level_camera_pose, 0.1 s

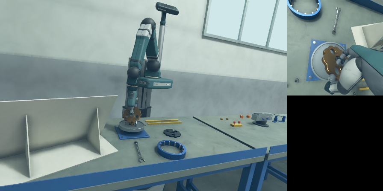R -33 271 917, 16 82 55, -23 57 -79, 19, tips 17 24 106, 18 71 109, 6 45 63. Base. Camera 404, 2 18 98, 100 -10 0
R492568479516582555477557421019t500500500i500500500m500500500 B500500500

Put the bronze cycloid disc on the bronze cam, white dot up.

R492570480514587547475549417004t501515495i503482490
